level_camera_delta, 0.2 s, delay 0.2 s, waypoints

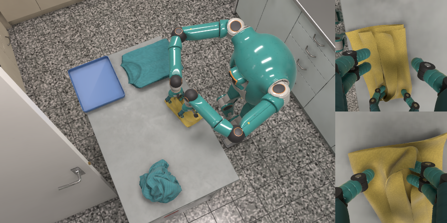R 32 1774 860, 0 100 1, 91 0 42, 47, tips 0 -33 145, 12 31 147, -12 31 147. L 107 1694 730, 0 100 0, -91 0 -42, 60, tips 0 39 145, 12 -38 146, -12 -38 147. Base. Camera 1794, -1 92 40, 100 1 0

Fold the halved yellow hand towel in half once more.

R503500501500500500515t500494500i500509500m500508500 L500500500501500500501t500501500i500500500m500500500 B501500500
